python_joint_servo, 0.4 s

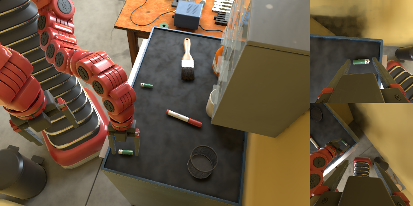R joints 14 36 -24 5 15 -40 40, 626 64 270, 0 0 -100, 0 -100 0, 80. L joints 41 11 -30 19 -34 -35 -56, 665 196 17, 28 -19 -94, -57 -82 0, 68. Torso joints 830. Camera 945 165 814, -43 23 -87, 50 86 -2
right.servo_j([0.246, 0.626, -0.423, 0.079, 0.262, -0.693, 0.705])
right.gripper.move(0.080)
left.servo_j([0.712, 0.192, -0.516, 0.328, -0.601, -0.605, -0.977])
left.gripper.move(0.068)
torso.move(0.830)

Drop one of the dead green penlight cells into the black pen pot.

left.servo_j([0.716, 0.192, -0.515, 0.326, -0.595, -0.605, -0.983])
left.gripper.move(0.028)
